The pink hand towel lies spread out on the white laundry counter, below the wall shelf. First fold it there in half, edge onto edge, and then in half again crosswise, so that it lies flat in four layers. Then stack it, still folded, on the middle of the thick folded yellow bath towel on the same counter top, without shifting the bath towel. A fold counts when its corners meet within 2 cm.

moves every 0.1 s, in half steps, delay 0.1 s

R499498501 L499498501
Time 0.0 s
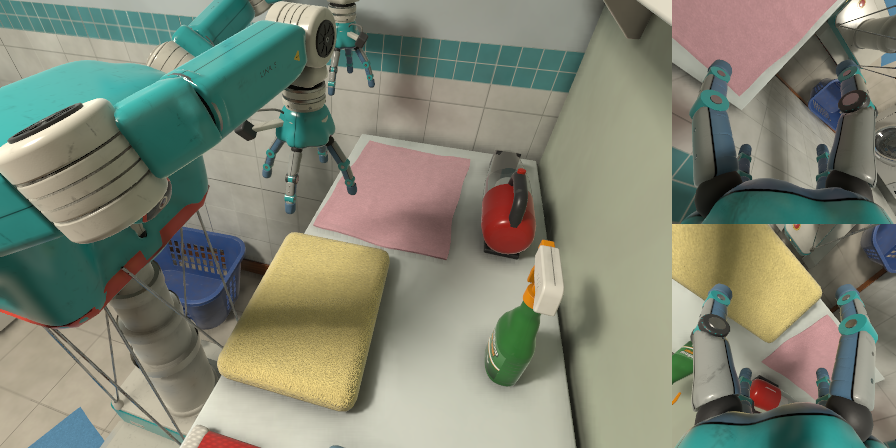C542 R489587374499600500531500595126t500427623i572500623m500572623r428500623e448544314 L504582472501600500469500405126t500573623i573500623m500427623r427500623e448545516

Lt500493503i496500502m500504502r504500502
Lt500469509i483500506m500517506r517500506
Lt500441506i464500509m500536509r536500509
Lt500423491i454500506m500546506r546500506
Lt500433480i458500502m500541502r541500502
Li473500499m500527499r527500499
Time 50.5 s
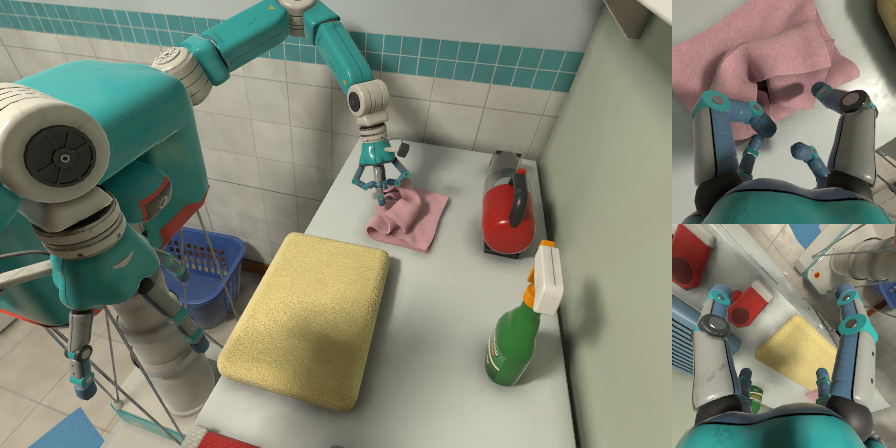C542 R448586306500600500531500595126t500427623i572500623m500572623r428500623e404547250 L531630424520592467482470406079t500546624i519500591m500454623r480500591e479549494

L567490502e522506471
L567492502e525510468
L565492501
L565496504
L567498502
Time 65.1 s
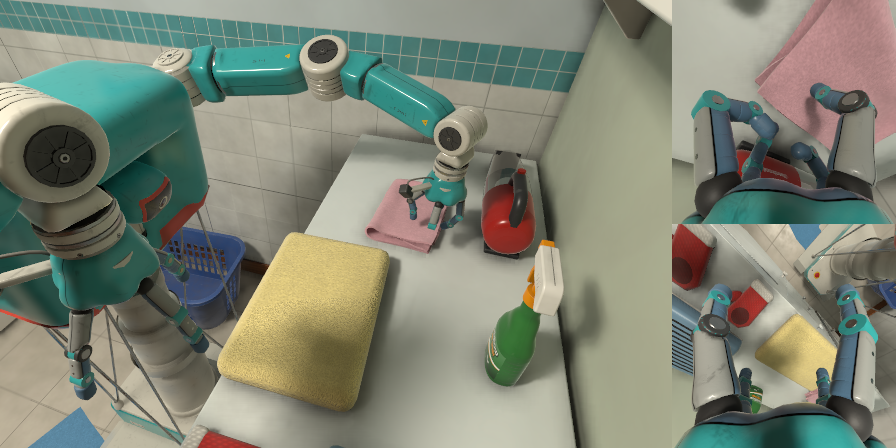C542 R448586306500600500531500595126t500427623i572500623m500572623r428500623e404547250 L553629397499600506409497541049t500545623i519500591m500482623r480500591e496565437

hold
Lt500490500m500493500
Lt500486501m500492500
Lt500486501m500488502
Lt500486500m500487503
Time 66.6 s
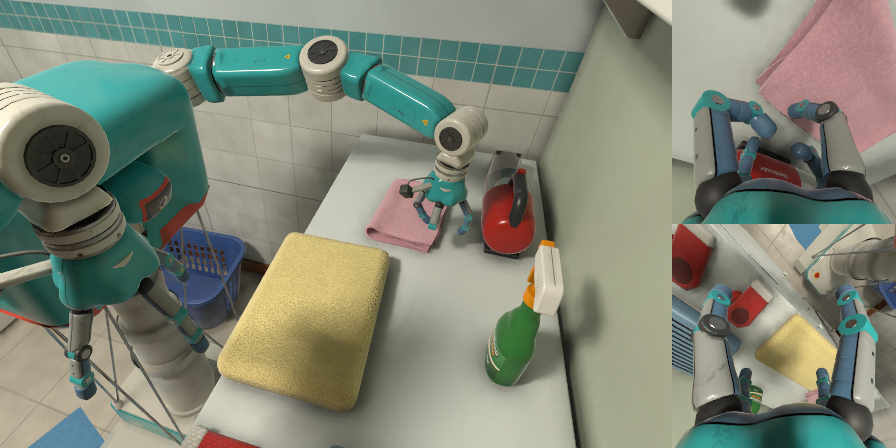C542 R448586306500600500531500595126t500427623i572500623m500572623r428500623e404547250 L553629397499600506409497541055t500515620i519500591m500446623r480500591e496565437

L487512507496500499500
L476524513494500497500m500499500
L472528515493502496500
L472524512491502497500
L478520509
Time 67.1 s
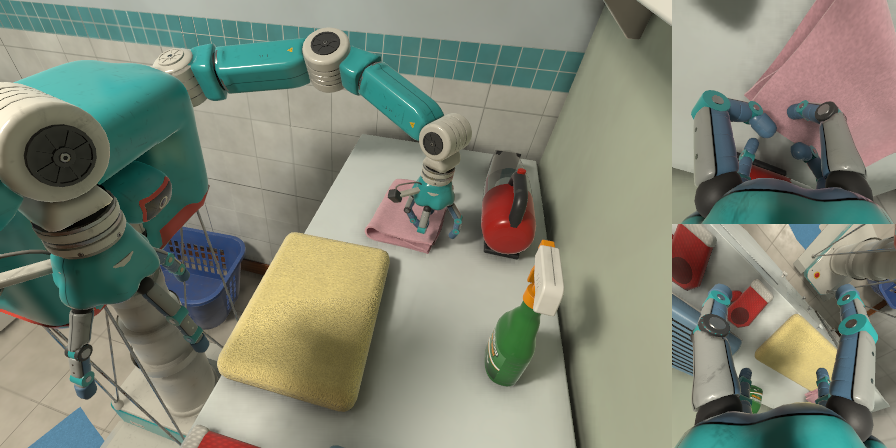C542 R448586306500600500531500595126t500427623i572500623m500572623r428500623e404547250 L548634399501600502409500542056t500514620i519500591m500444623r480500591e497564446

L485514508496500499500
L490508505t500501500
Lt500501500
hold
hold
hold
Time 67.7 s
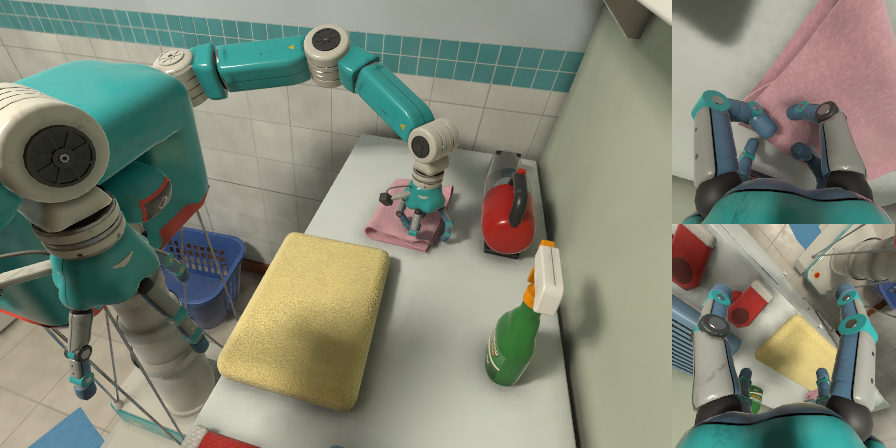C542 R448586306500600500531500595126t500427623i572500623m500572623r428500623e404547250 L546637400502600499409502542056t500513619i519500591m500444623r480500591e497563451

L499500501
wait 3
Lm500514500
Lm500511502
Lm500510502
Lm500514499
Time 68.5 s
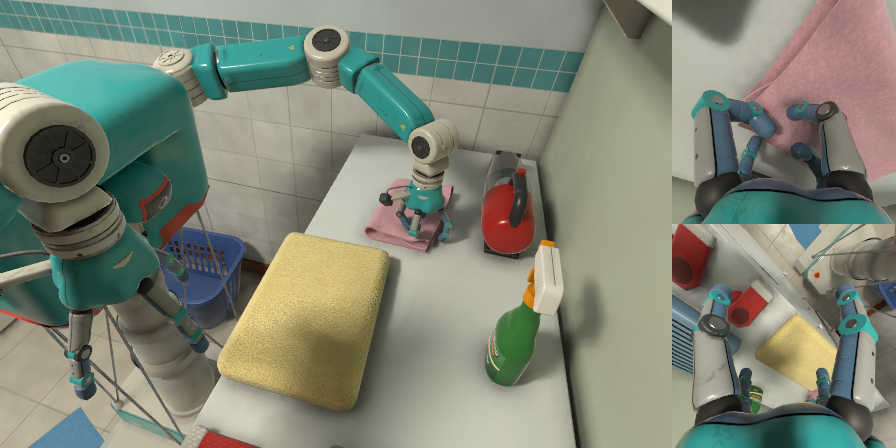C542 R448586306500600500531500595126t500427623i572500623m500572623r428500623e404547250 L546638400502600499409502542050t500513619i519500591m500449623r480500591e497564451

Lm500514499
Lm500514498
Lm500513498
Lm500512498
Lm500511498
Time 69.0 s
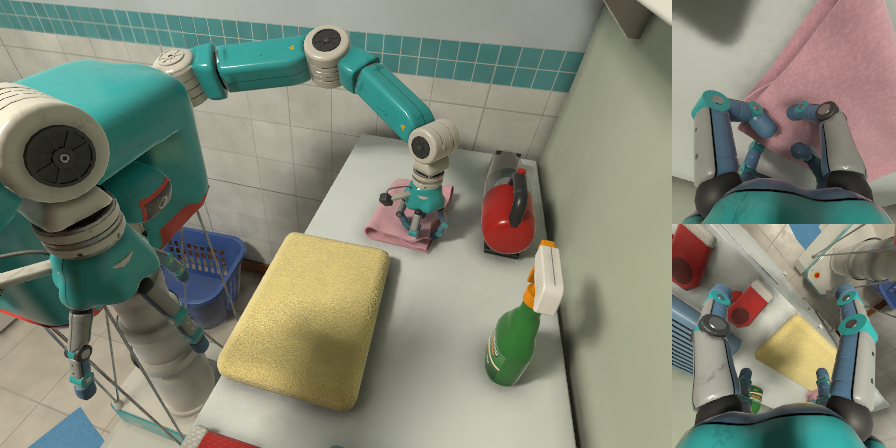C542 R448586306500600500531500595126t500427623i572500623m500572623r428500623e404547250 L546638400502600499409502542031t500513619i519500591m500469623r480500591e497564451

Lm500510498
Lm500510498
Lm500510497
Lm500510497
Lm500510497
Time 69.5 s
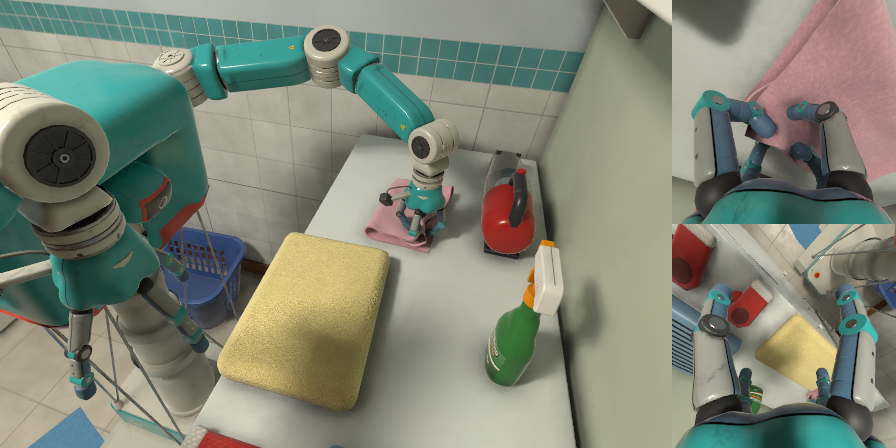C542 R448586306500600500531500595126t500427623i572500623m500572623r428500623e404547250 L546638400502600499409502542016t500513619i519500591m500483620r480500591e497564451

Lm500509497
Lm500509496
Lm500509496
Lm500509495
Lm500509495
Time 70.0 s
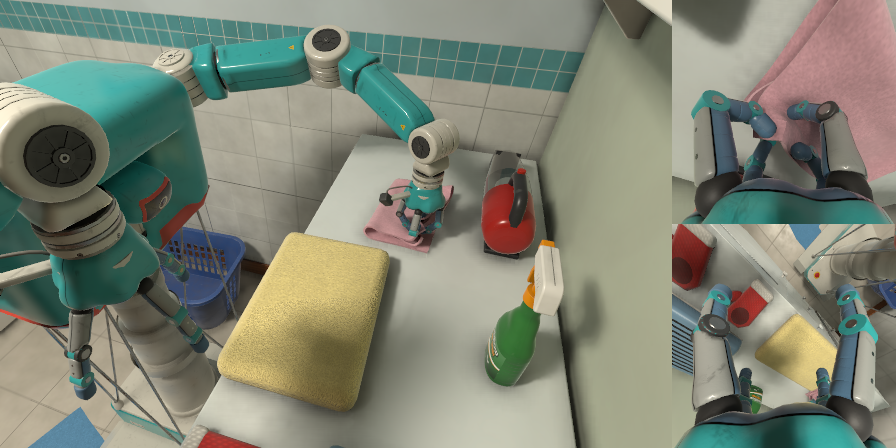C542 R448586306500600500531500595126t500427623i572500623m500572623r428500623e404547250 L546638400502600499409502542007t500514619i519500591m500493617r480500591e497564451

Lm500509495
L497496500m500509495
L497490500m500510494
L497484500
Lm500510493
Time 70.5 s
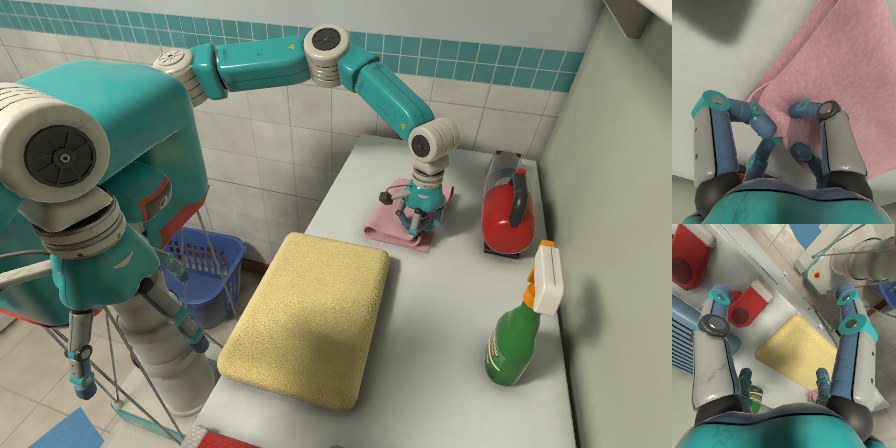C542 R448586306500600500531500595126t500427623i572500623m500572623r428500623e404547250 L546637400502600499409502542004t500516620i519500591m500498616r480500591e497563451

L500492500
L500496500m500508494
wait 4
Lm500495505
Lm500491504
hold
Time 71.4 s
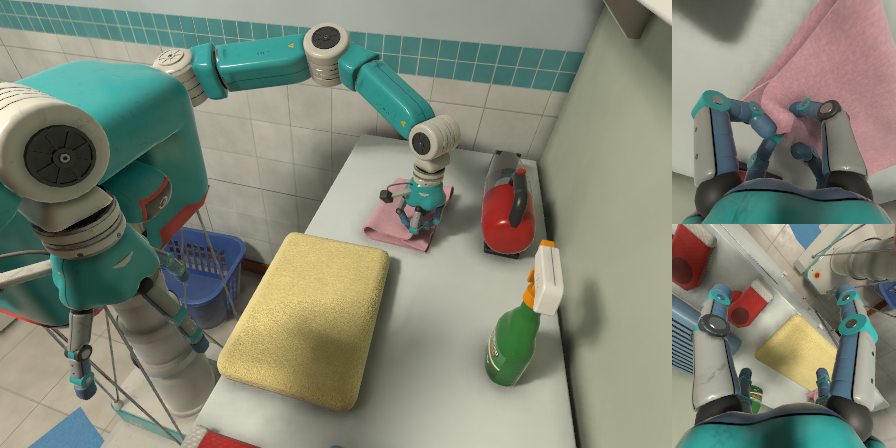C542 R448586306500600500531500595126t500427623i572500623m500572623r428500623e404547250 L546636400502600499409502542003t500517621i519500591m500501615r480500591e496563451

Lm500492502
Lm500491502
Lm500491503
Lm500491503
Lm500490502
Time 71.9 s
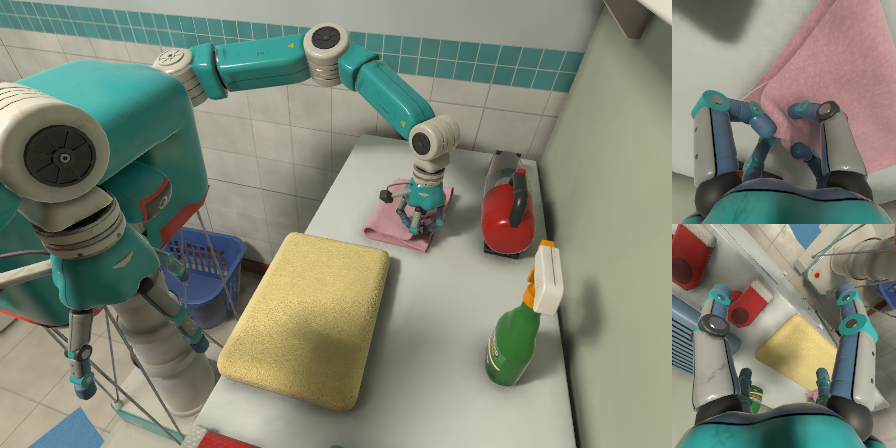C542 R448586306500600500531500595126t500427623i572500623m500572623r428500623e404547250 L546636400502600499409502542014t500515620i519500591m500488620r480500591e496563451

Lm500491502
Lm500491501
Lm500490501
Lm500490501
Lm500490501
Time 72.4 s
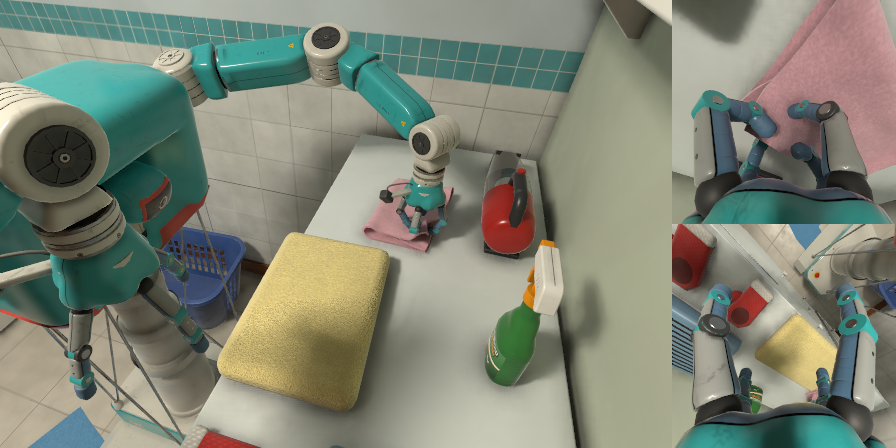C542 R448586306500600500531500595126t500427623i572500623m500572623r428500623e404547250 L546636400502600499409502542026t500515620i519500591m500475622r480500591e496563451

Lm500490500
hold
hold
hold
hold
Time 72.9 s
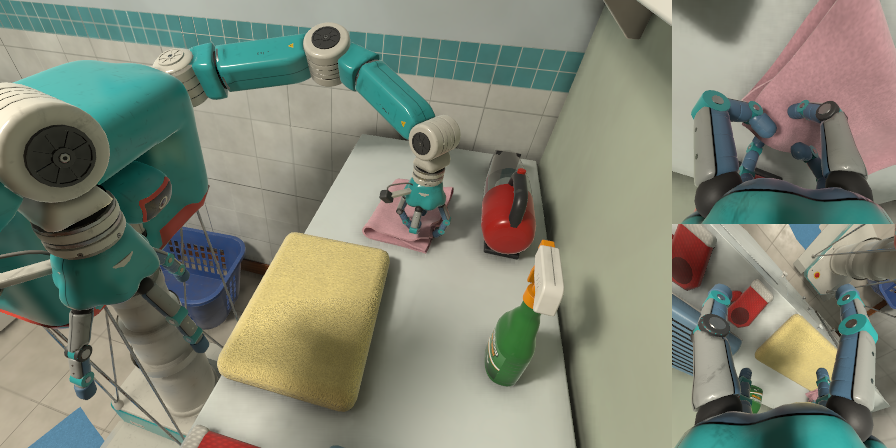C542 R448586306500600500531500595126t500427623i572500623m500572623r428500623e404547250 L546636400502600499409502542039t500515620i519500591m500462623r480500591e496563451

Lm500505500
Lm500506502
Lm500508501
Lm500512498
Lm500513497
Lm500513496
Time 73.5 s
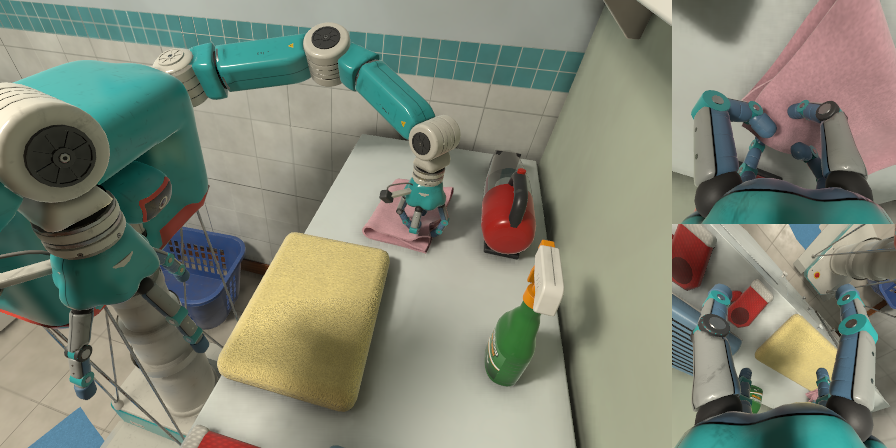C542 R448586306500600500531500595126t500427623i572500623m500572623r428500623e404547250 L546636400502600499409502542031t500515620i519500591m500470624r480500591e496563451

Lm500511497
Lm500510497
Lm500509497
Lm500509497
Lm500509497
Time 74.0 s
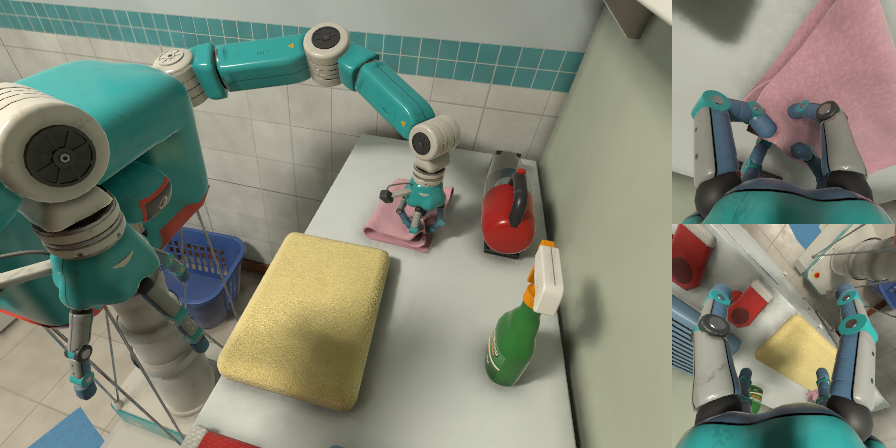C542 R448586306500600500531500595126t500427623i572500623m500572623r428500623e404547250 L546636400502600499409502542016t500515620i519500591m500485619r480500591e496563451

Lm500509497
Lm500509497
Lm500509496
Lm500509495
Lm500509495
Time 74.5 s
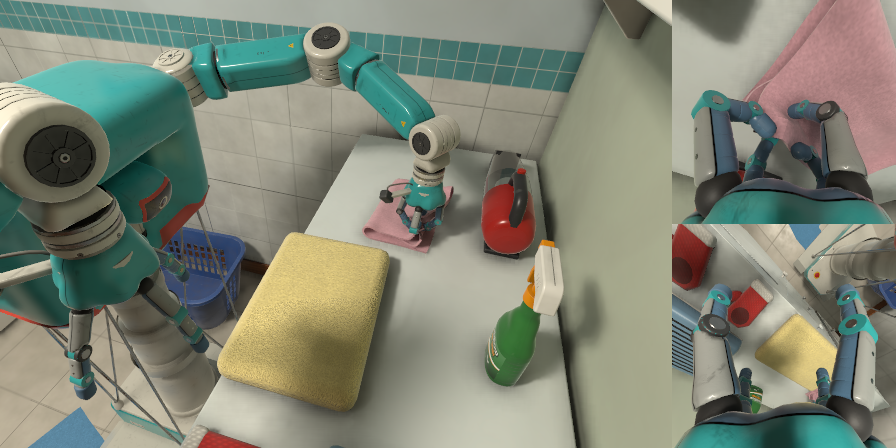C542 R448586306500600500531500595126t500427623i572500623m500572623r428500623e404547250 L546636400502600499409502542005t500515620i519500591m500496616r480500591e496563451

Lm500509494
Lm500509494
hold
Lm500505498
Lm500488507
Lm500491504
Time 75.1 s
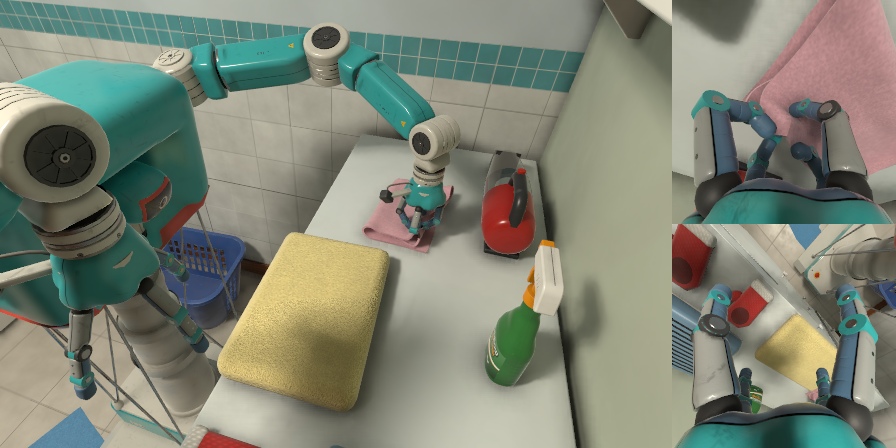C542 R448586306500600500531500595126t500427623i572500623m500572623r428500623e404547250 L546636400502600499409502542002t500517621i519500591m500501614r480500591e496563451

Lm500491504
Lm500491502
Lm500491503
Lm500491503
Lm500490502
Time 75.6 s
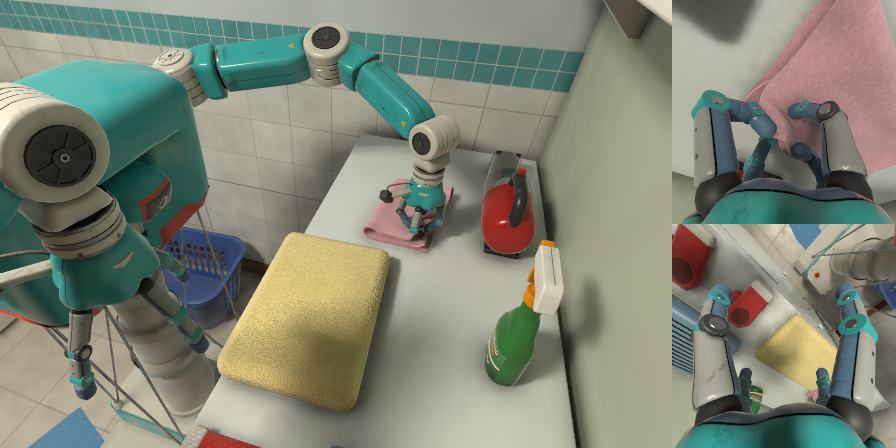C542 R448586306500600500531500595126t500427623i572500623m500572623r428500623e404547250 L546636400502600499409502542013t500515620i519500591m500488620r480500591e496563451

Lm500491502
Lm500491501
Lm500490501
Lm500490501
Lm500490501
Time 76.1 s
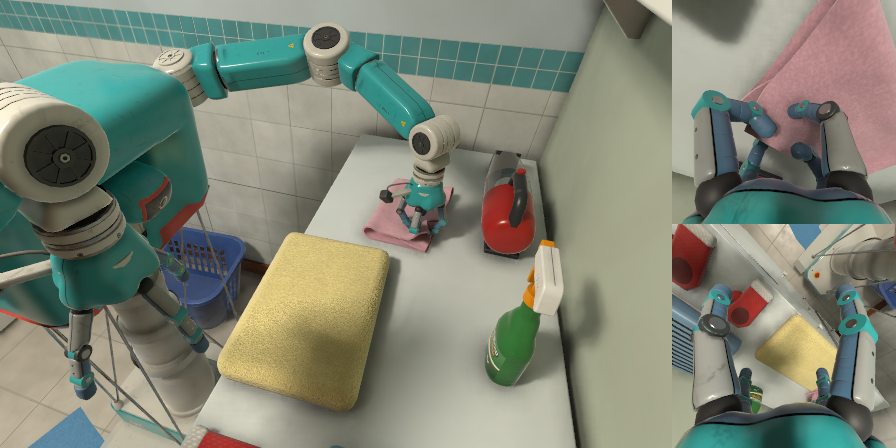C542 R448586306500600500531500595126t500427623i572500623m500572623r428500623e404547250 L546636400502600499409502542024t500515620i519500591m500477623r480500591e496563451

Lm500490500
Lm500490500
Lm500490500
hold
hold
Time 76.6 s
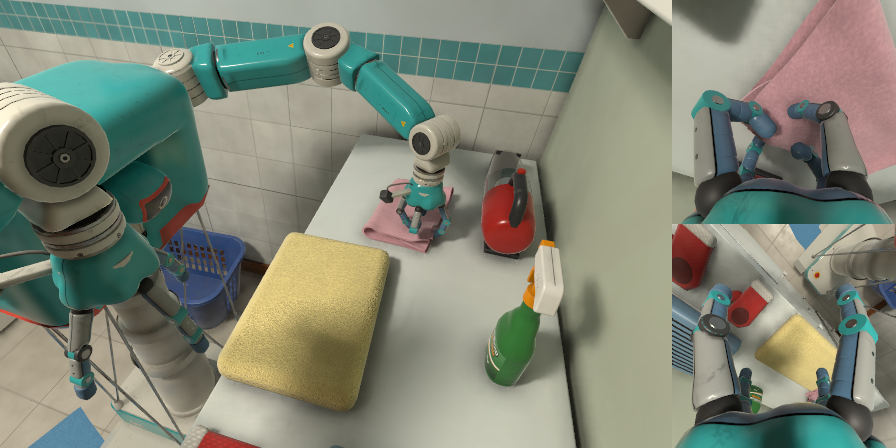C542 R448586306500600500531500595126t500427623i572500623m500572623r428500623e404547250 L546636400502600499409502542040t500515620i519500591m500461623r480500591e496563451

hold
hold
hold
L499492501
L499490501
L497492500
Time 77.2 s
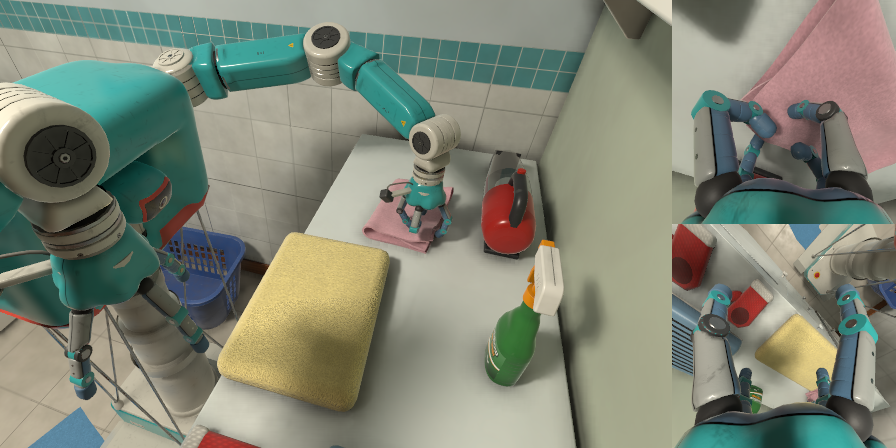C542 R448586306500600500531500595126t500427623i572500623m500572623r428500623e404547250 L546635400502600499409502542044t500515620i519500591m500457623r480500591e496562452

hold
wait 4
Lm500511500
Lm500506502
Lm500512499
Lm500513497
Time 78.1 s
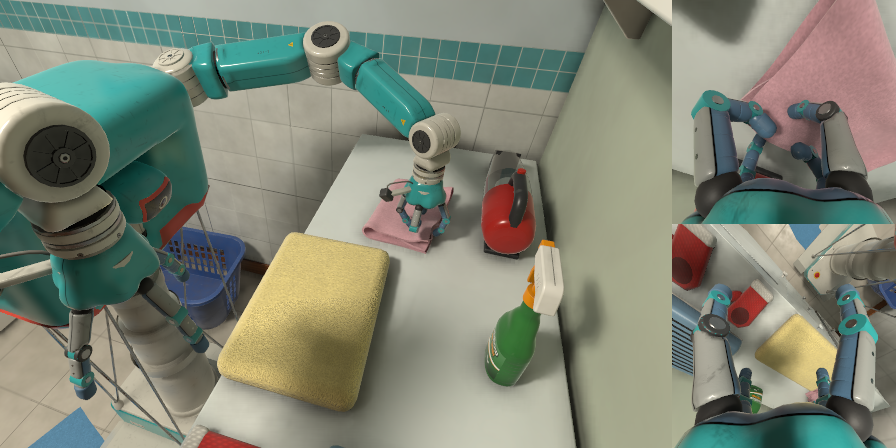C542 R448586306500600500531500595126t500427623i572500623m500572623r428500623e404547250 L546635400502600499409502542038t500515620i519500591m500463624r480500591e496562452

Lm500514497
Lm500512497
Lm500510498
Lm500510498
Lm500509498
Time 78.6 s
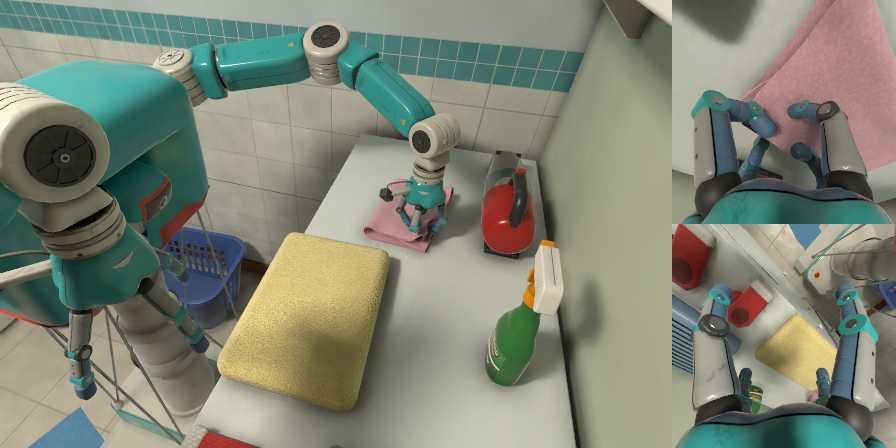C542 R448586306500600500531500595126t500427623i572500623m500572623r428500623e404547250 L546635400502600499409502542021t500515620i519500591m500480621r480500591e496562452

Lm500509497
Lm500510497
Lm500509496
Lm500509496
Lm500509496
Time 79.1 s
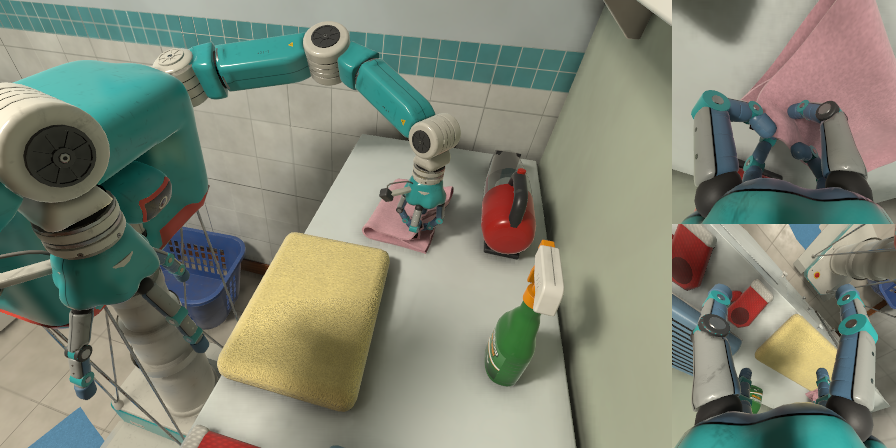C542 R448586306500600500531500595126t500427623i572500623m500572623r428500623e404547250 L546635400502600499409502542008t500515620i519500591m500493617r480500591e496562452

Lm500509496
Lm500509496
Lm500509495
Lm500509494
hold
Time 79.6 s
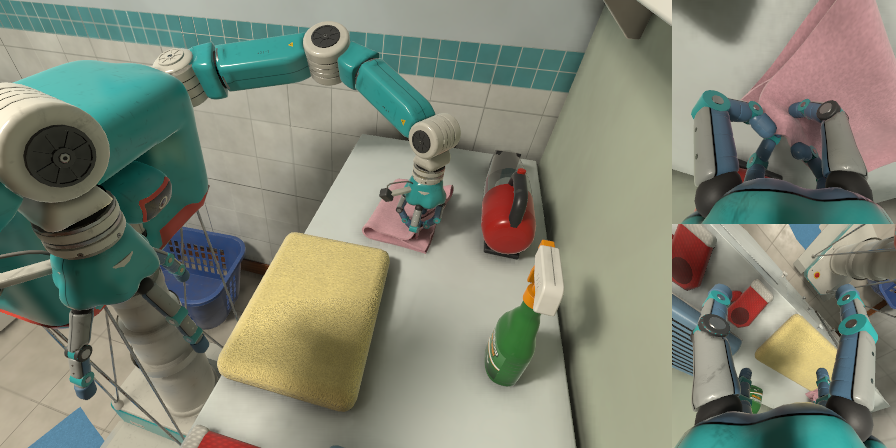C542 R448586306500600500531500595126t500427623i572500623m500572623r428500623e404547250 L546635400502600499409502542002t500516621i519500591m500501615r480500591e496562452

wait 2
L494496497
L490496493
L487496490
L487498490
hold
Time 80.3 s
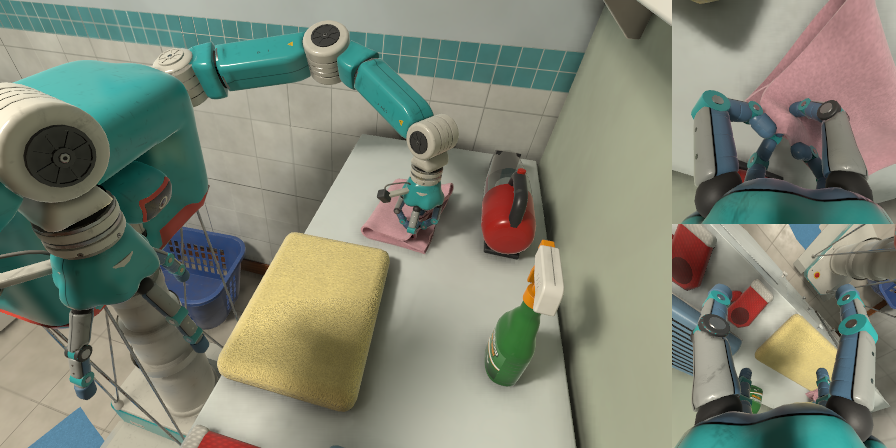C542 R448586306500600500531500595126t500427623i572500623m500572623r428500623e404547250 L544635399502600499409502542002t500517621i519500591m500502614r480500591e496562452

hold
hold
Lm500488507
Lm500491504
Lm500488507
Lm500487506
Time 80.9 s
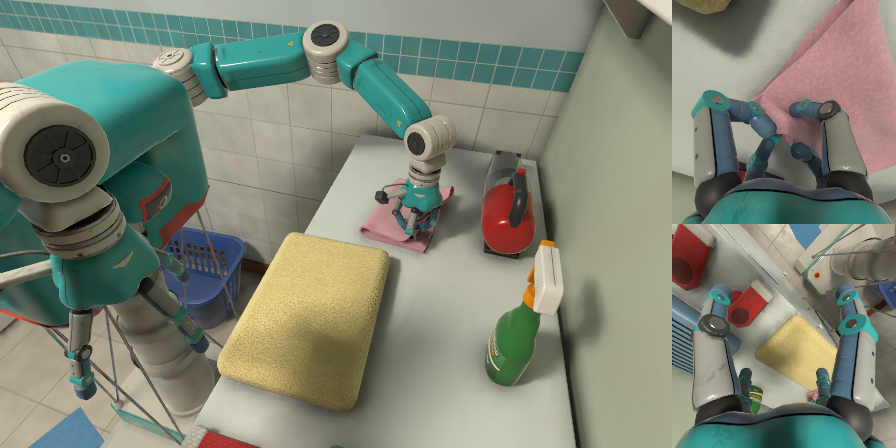C542 R448586306500600500531500595126t500427623i572500623m500572623r428500623e404547250 L543635398502600499409502542006t500516621i519500591m500496618r480500591e496561451

Lm500487506
Lm500486505
Lm500486504
Lm500487503
Lm500488502
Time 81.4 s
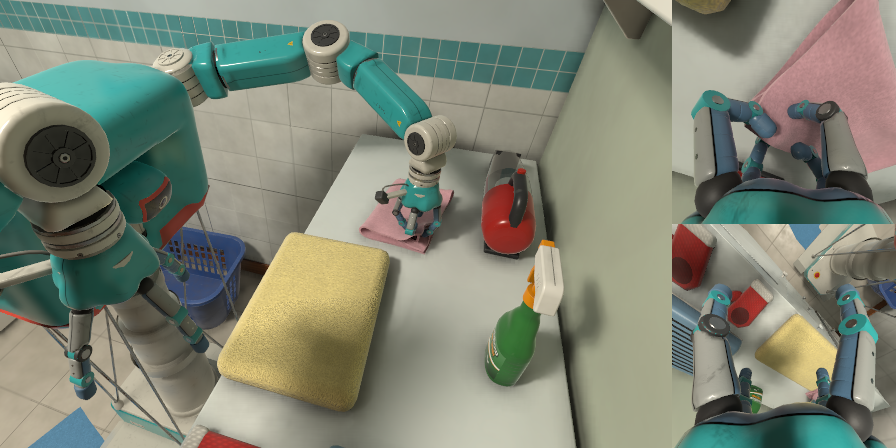C542 R448586306500600500531500595126t500427623i572500623m500572623r428500623e404547250 L543635398502600499409502542021t500515620i519500591m500480625r480500591e496561451

Lm500489501
Lm500489500
Lm500490500
Lm500490499
Lm500490499
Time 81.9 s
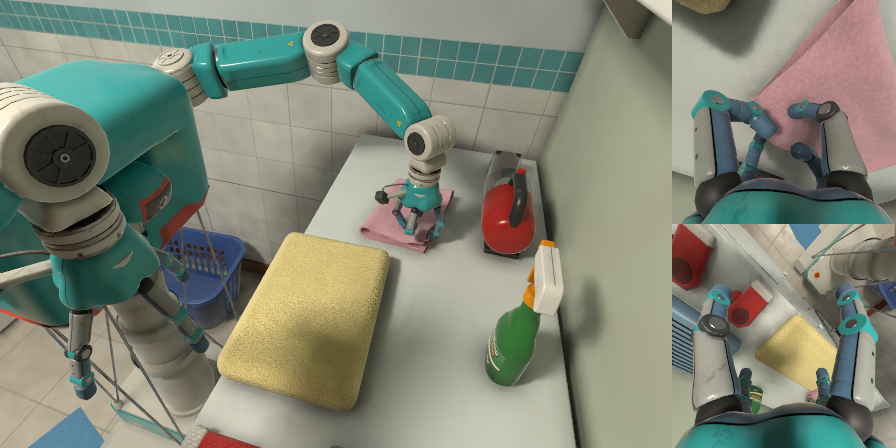C542 R448586306500600500531500595126t500427623i572500623m500572623r428500623e404547250 L543635398502600499409502542040t500515620i519500591m500461627r480500591e496561451

Lm500490499
Lm500489498
Lm500490498
Lm500490498
Lm500492498
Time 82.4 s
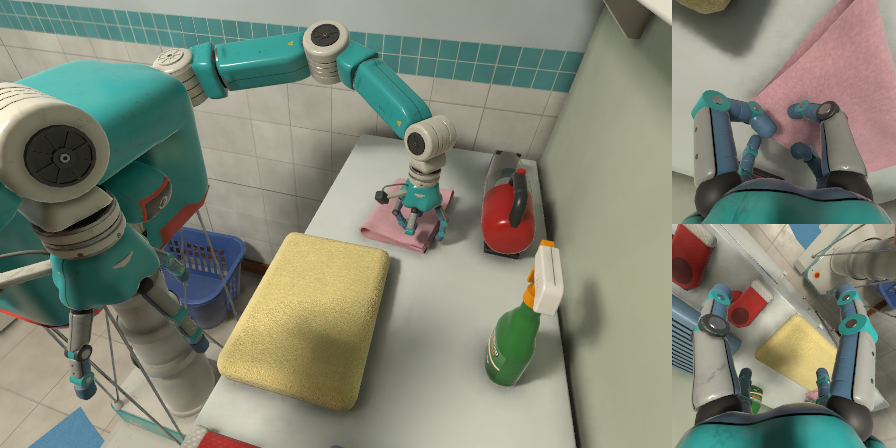C542 R448586306500600500531500595126t500427623i572500623m500572623r428500623e404547250 L543635398502600499409502542054t500515620i519500591m500447625r480500591e496561451

L501484499500496500500
L503468497500492500500
L501464496499486499500
L500474497497476497500
L498482496497472497500
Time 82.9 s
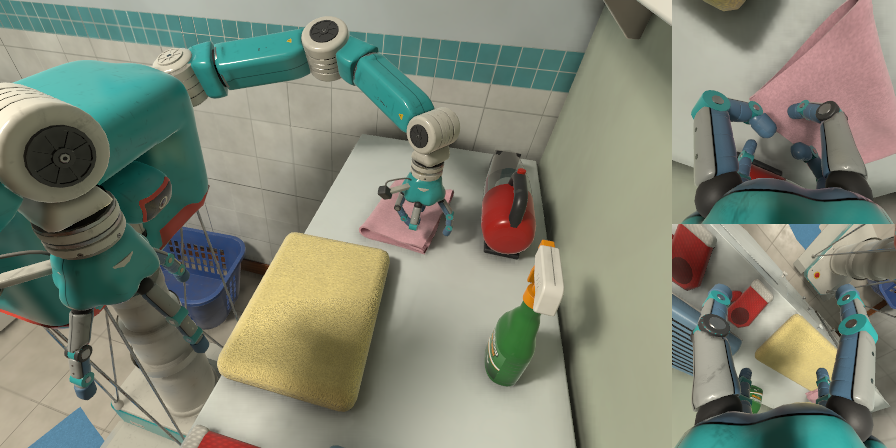C542 R448586306500600500531500595126t500427623i572500623m500572623r428500623e404547250 L544630398502600499407503536062t500515620i519500591m500439624r480500591e496559451

L497484497499470499500
L496482496500470497500
L497482494498470496500
L497480494497470497500
L496482496499472499500
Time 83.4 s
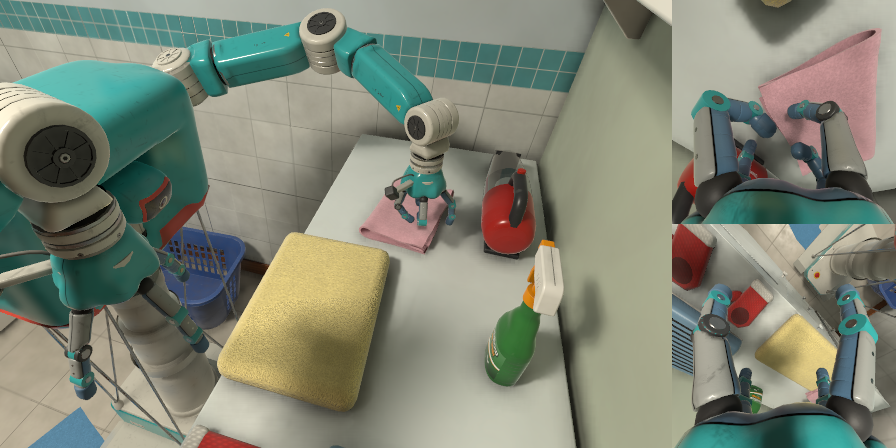C542 R448586306500600500531500595126t500427623i572500623m500572623r428500623e404547250 L544627396505600498401505511062t500515620i519500591m500439623r480500591e495556451

L497486497499480499500
hold
hold
Lt500503500m500503500
Lt500512501m500515502
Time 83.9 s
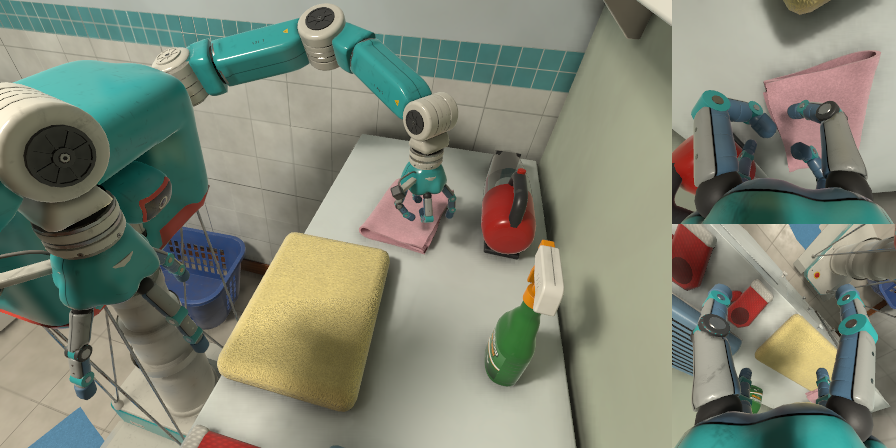C542 R448586306500600500531500595126t500427623i572500623m500572623r428500623e404547250 L544624395507600497400506494062t500515620i519500591m500439623r480500591e495554451

Lt500512501m500515501
Lt500513501m500513501
Lt500514500m500511501
Lt500513500m500510501
Lm500510501
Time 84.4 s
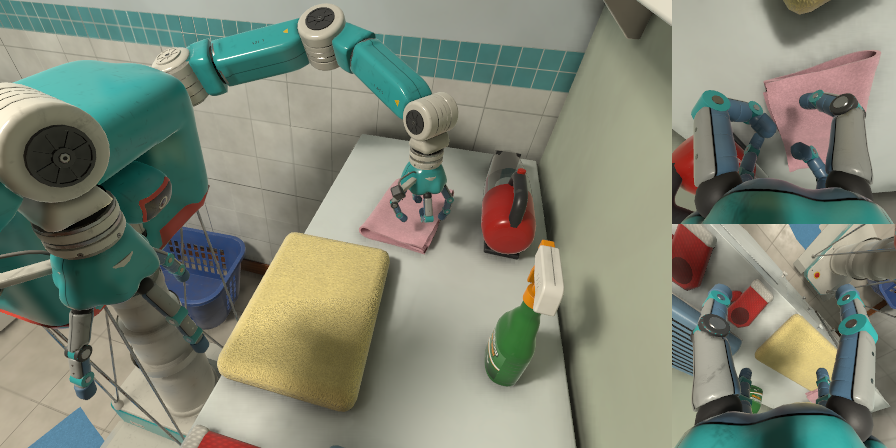C542 R448586306500600500531500595126t500427623i572500623m500572623r428500623e404547250 L544624395507600497400506494063t500533621i519500591m500457625r480500591e495554451

Lt500505500m500510500
Lt500503501m500510500
Lt500504502m500510499
Lt500504502m500510499
Lt500503501m500510499
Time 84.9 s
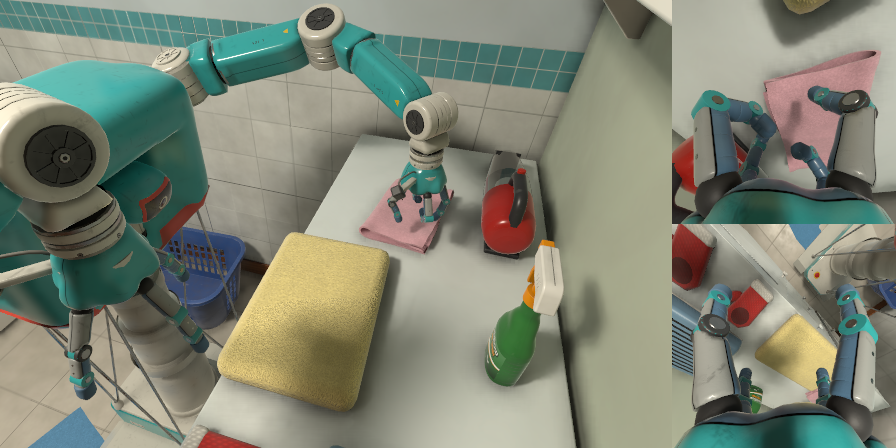C542 R448586306500600500531500595126t500427623i572500623m500572623r428500623e404547250 L544624395507600497400506494058t500542622i519500591m500471625r480500591e495554451

L496498502m500510499
L482500510494510497500m500510498
L468500522489522495500
L460500528487526493500e487484570
L460500528486526492500e485486566
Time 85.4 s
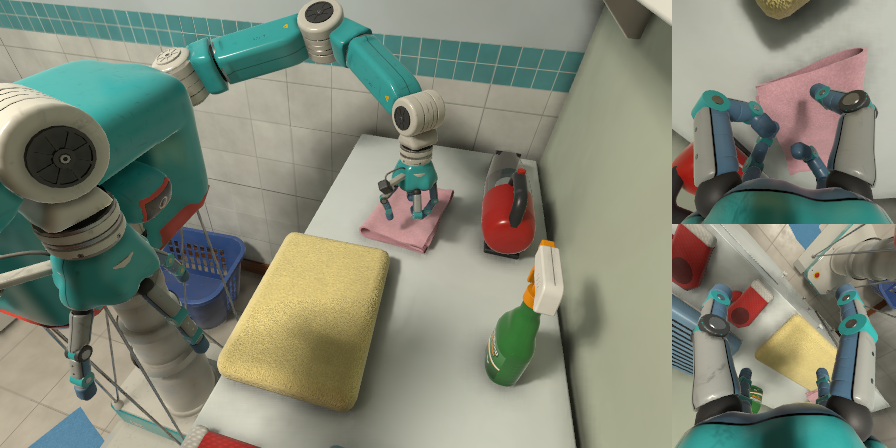C542 R448586306500600500531500595126t500427623i572500623m500572623r428500623e404547250 L539624398509599491400509504047t500544623i519500591m500484623r480500591e494553458

L461502524486526495500
L461502527486526495500
L461502527486526495500
L460500525486526495500
L461502524486524495500
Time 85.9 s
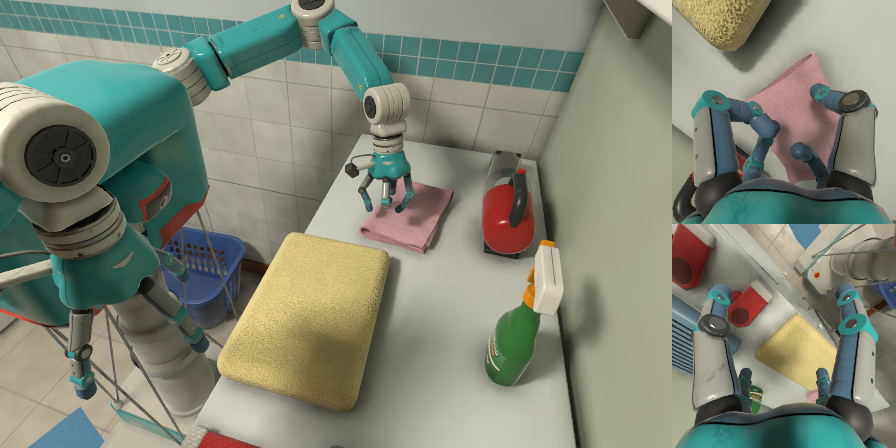C542 R448586306500600500531500595126t500427623i572500623m500572623r428500623e404547250 L529625405511596476405517527046t500544623i519500591m500485623r480500591e489551476

L467502524487522493500
L481500515493514496500
L493498504
hold
hold
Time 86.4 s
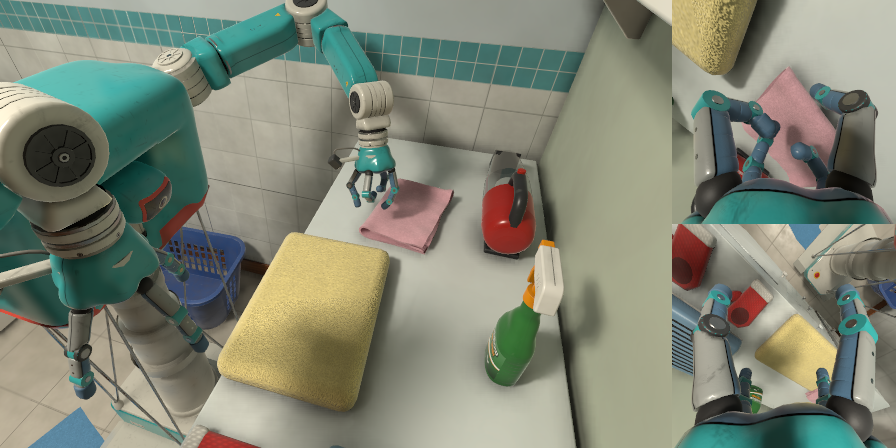C542 R448586306500600500531500595126t500427623i572500623m500572623r428500623e404547250 L524626409511594468410523537046t500544623i519500591m500485623r480500591e485553486

hold
L497496500
L500504500
L504516498499502501500
L507526498
L507526498
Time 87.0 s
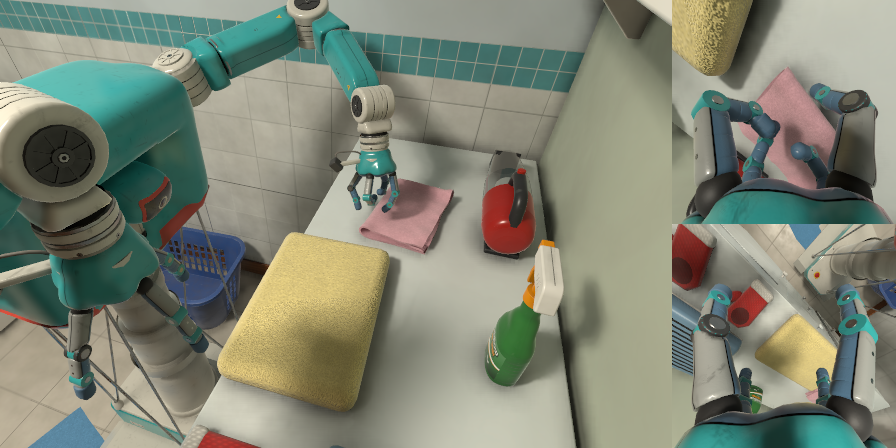C542 R448586306500600500531500595126t500427623i572500623m500572623r428500623e404547251 L524628409510594467410522538046t500544623i519500591m500485623r480500591e485554486

L507522498500500500500
L506520500501500501500
L506518500
L501512499
L499504501
